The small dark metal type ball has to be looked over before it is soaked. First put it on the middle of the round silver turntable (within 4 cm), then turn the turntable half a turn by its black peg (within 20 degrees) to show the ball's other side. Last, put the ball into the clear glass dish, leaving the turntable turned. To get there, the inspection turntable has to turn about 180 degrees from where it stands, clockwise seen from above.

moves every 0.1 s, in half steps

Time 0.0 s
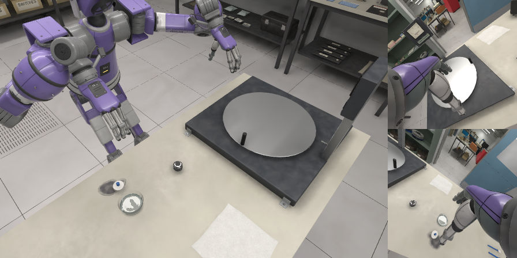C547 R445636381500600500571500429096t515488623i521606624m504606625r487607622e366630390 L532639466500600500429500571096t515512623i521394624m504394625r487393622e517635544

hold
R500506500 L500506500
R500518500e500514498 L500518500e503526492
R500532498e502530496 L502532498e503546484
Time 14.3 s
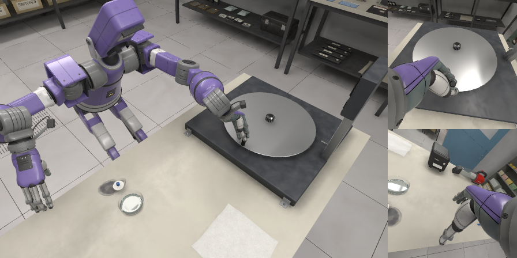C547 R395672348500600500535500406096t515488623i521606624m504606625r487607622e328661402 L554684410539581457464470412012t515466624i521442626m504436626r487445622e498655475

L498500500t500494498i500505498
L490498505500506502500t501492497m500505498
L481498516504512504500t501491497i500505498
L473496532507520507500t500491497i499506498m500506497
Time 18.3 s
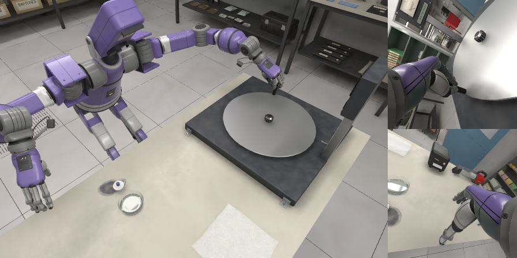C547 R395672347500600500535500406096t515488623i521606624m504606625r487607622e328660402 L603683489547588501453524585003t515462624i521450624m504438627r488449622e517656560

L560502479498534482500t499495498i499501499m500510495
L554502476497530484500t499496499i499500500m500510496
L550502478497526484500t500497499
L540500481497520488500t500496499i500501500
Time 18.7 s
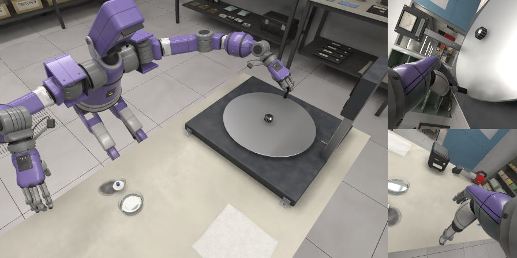C547 R395672347500600500535500406096t515488623i521606624m504606625r487607622e328660402 L614683483556582488477529593004t515462624i521449624m503437628r487449622e521659549

L527500486497514492500
L516500495497506494500t500497499r500501499
Li499500500m501510496
Lt500498500m501509496
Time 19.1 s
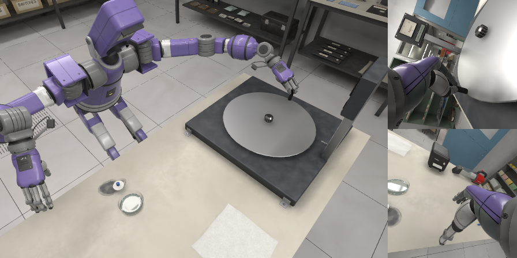C547 R395672347500600500535500406096t515488623i521606624m504606625r487607622e328660402 L617683480558580483485531594004t515462624i521449624m503437628r487449622e522660542

hold
L504502504t500499500i500501500m500507497
Lm500502499
L504500502t500500499i501500500m500499500r500499500
L506500502t500502500i500499500m500499500r500498500
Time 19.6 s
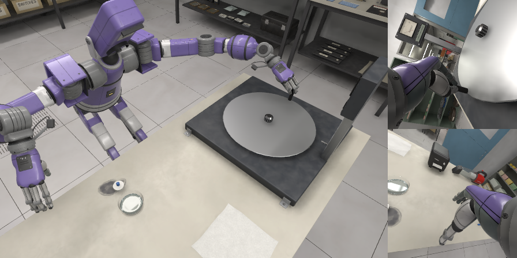C547 R395672348500600500535500406096t515488623i521606624m504606625r487607622e328660402 L618683481559579483484531594006t516462624i522447625m504434628r487448622e522660543

Lt499503500i500498500m500499500r500497500
L504498502t500504500i499498499m500499499r500497500
L502494502t500506500i500493499m500498498r500493500
L500474500t500511500i500485499m500494497r500485500
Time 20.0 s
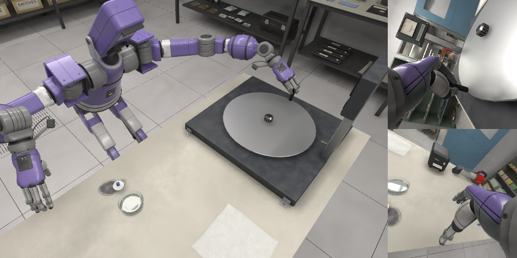C547 R395672348500600500535500406096t515488623i521606624m504606625r487607622e328660402 L618682481559579483484531594017t515468624i522441625m504430628r487443621e522660542

L494454496500502502500t500516501i500478499m501490496r500481500
L476446472506504502500t500518501i499473498m501486497r500480500
L457450444512508505500t500512500i499487500m500492499e499462490
L440468425516510505500t500506500i500498501m500498501r500493500e495464488
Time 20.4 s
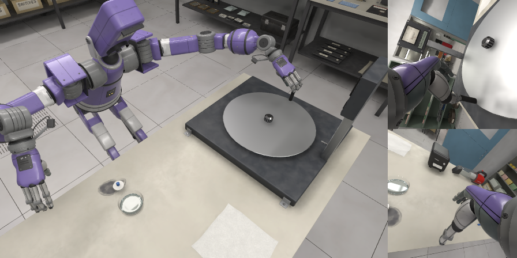C547 R395672348500600500535500406096t515488623i521606624m504606625r487607622e328660402 L612672474556581485487526596054t515485624i521416624m504418624r487421622e522654540

L431484418517510507500e498470482
L425494415519512508500i500503501e498474474
L425494415519512508500
L425502415519512508500
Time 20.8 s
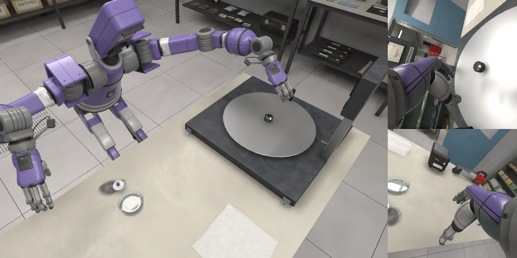C547 R395672348500600500535500406096t515488623i521606624m504606625r487607622e329661401 L597671457552585492494512599052t515487625i521419625m504419625r487420622e522648535

L430510420516510505500
L443530437512510505500
L463540461508506503500
L483530483504504502500
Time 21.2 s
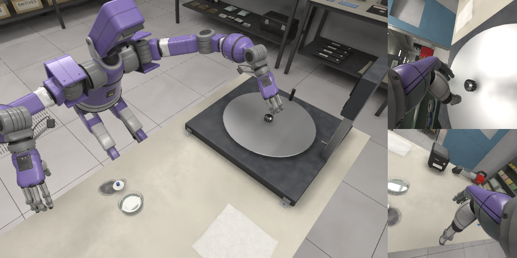C547 R395672348500600500535500406096t515488623i521606624m504606625r487607622e329661401 L586677445549587497499504600052t515487625i521420625m504419625r487420622e521648529

L495510494
hold
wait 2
Lt500503500i500496501m500505498r500501500
Lt500510501i498488501m500518489r501515495
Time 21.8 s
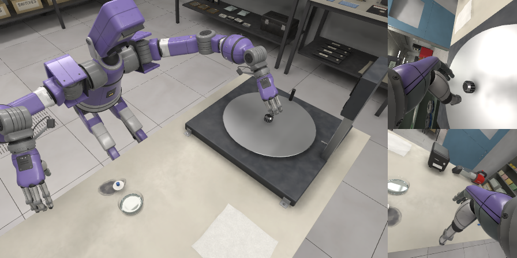C547 R395672348500600500535500406096t515488623i521606624m504606625r487607622e329661401 L586677445549587496500504600053t515487625i521418626m504420625r487420622e522648528

Lt500519500i496480500m501531471r502534478
Lt500521498i495480497m502530458r502536458
Lt500516498m502516465r501522455
Lm501506479r501507471
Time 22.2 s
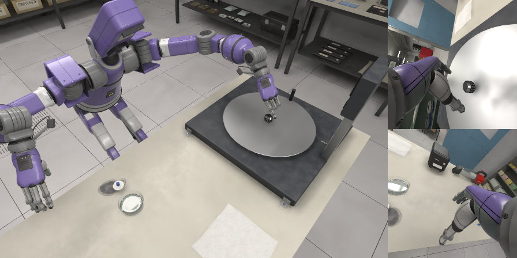C547 R395672348500600500535500406096t515488623i521606624m504606625r487607622e329661401 L586677445548587496500504600067t515509624i516398625m506455583r489459581e522648528

Lm500501491r501502489
Lm500501496r500501494
Lr500500496
hold
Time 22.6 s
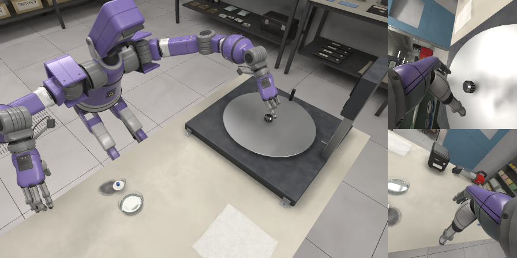C547 R395672348500600500535500406096t515488623i521606624m504606625r487607622e329661401 L586677445548587496500504600070t515512623i516399625m506456574r490460567e522648528

hold
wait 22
L500516498t500495501i499500500e500498502
L502532496t500488501i499506500
L500544496t500484501i500511500
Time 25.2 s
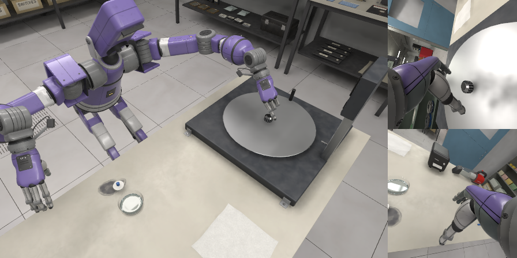C547 R395672348500600500535500406096t515488623i521606624m504606625r487607622e328660402 L586680445549587496500504600064t515507624i515400626m506456574r490460566e522649528

L498550498t500486501i500511500
L500544498t500487500i500511500
L502536500t500488500i500512500
L500520500t500496500i500503500r500500499
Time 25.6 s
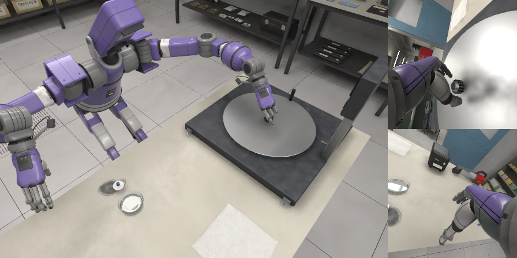C547 R395672348500600500535500406096t515488623i521606624m504606625r487607622e328660402 L586689444549587496500504600038t515489624i515416626m506456574r490460566e522653529

Li500500499
Lt500498500i500503500
Li500506500
Lt500499500i500503500
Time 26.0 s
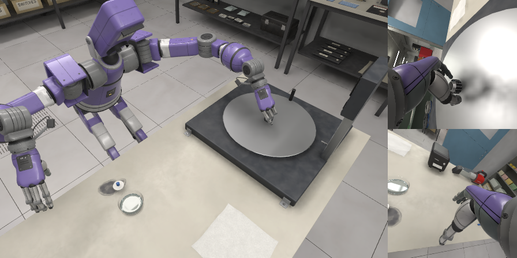C547 R395672348500600500535500406096t515488623i521606624m504606625r487607622e328660402 L586690444549587496500504600033t515487624i515420625m506456574r490460566e522653530

Lt500498500i500502500
Lt500494499i500506499m500500498r500500499
Lt500496500i500505500m501500500r500500501
Lt500492500i500509500m500500501r500500501
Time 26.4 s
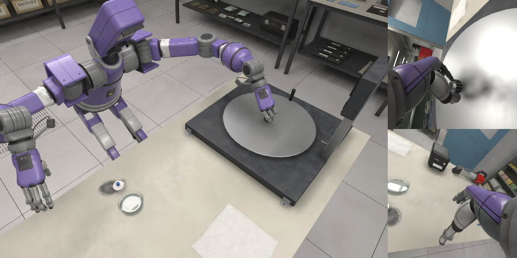C547 R395672348500600500535500406096t515488623i521606624m504606625r487607622e328660402 L586690444548587496500504600026t515482624i515426625m507457574r490460566e522653530

Lt500490500i500510500m500500501
Lt500490500i500504500
Lt500501500
Lt500498499i501505499m500500499r500500499
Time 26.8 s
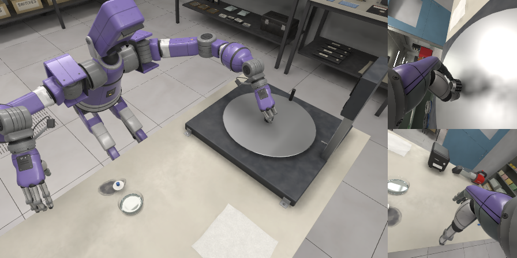C547 R395672348500600500535500406096t515488623i521606624m504606625r487607622e328660402 L586690444549587496500504600020t515478625i515429625m506457574r490460566e522653530

Lt501494498i502511498m500500497r500500497
Lt501489498i501512498
Li501510498m500500497r500500497
L500488500t501488498i501511498m500500497r500500497
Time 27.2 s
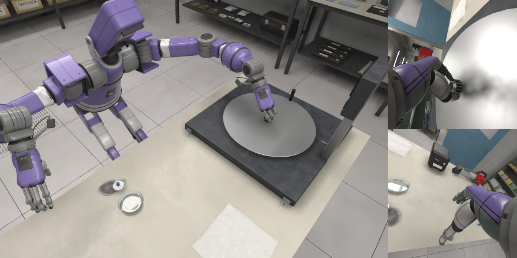C547 R395672348500600500535500406096t515488623i521606624m504606625r487607622e328660402 L586690444548587496500504600018t515478624i515432625m507456571r490460563e522653530

L498466500i501511497m500500497
L483448489500502500500m500500497r500500497
L456446470500506500500m500500497r500499497
L430460454500512500500e495470494
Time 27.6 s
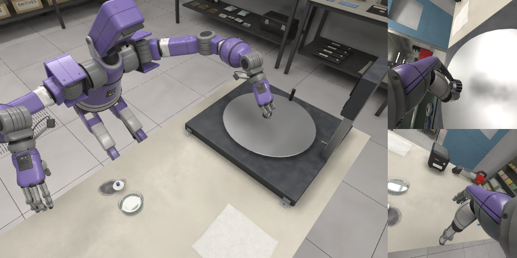C547 R395672348500600500535500406096t515488623i521606624m504606625r487607622e328660402 L580680440548587495503504600018t515478624i515432625m507456567r490459559e522650529

L412478444500514500500m500500497r500499497
L407492440500514498500
L413502440500514498500
L413504438498516500500m500499498r500499499
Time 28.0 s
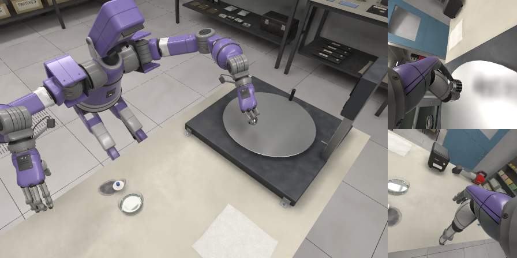C547 R395672348500600500535500406096t515488623i521606624m504606625r487607622e329661401 L562679428549587490514504599018t515478624i515432625m507456564r490458557e521646526

L409504438498518500500e496492474
L407504438498518500500e495488467
L405504434498518500500e491488459
L405506432498520500500e490494453
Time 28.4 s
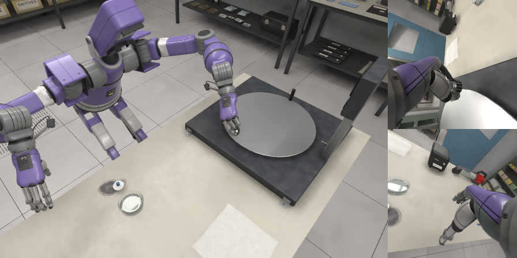C547 R395672348500600500535500406096t515488623i521606624m504606625r487607622e328660402 L544679416548586483525505597019t515478624i515432625m507455563r490458556e520644519

Re500502500 L409506438500520500500e490496455
L409500442498520500500e488492455
L406502444498520500500
L410506444498520500500
